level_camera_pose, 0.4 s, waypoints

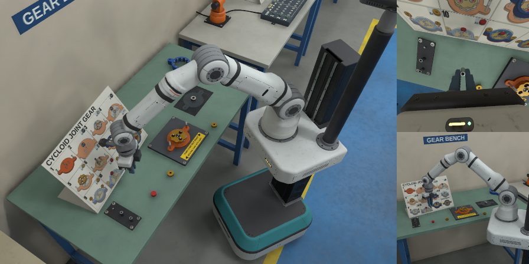R -259 1081 684, 0 100 0, 12 0 99, 11. Base. Camera 1199, 0 78 63, 100 0 0
R435770421500600500512500599011 B500500500

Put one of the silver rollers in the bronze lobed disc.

R458770456500600500505500600000
